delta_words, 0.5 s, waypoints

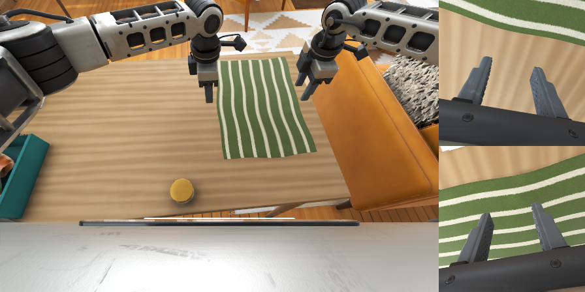R 246 429 407, -1 100 -1, 9 0 -100, 47. L -31 427 397, 0 100 -1, 9 -1 -100, 48. Base. Head 0 63. Camera 521, 0 89 45, 100 0 0

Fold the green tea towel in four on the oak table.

R left 1 down 54 away 50 tipaway 1 ccw 2 tipright 1 close 3 L right 43 down 54 away 31 tipaway 0 close 2 B500500500 E501500
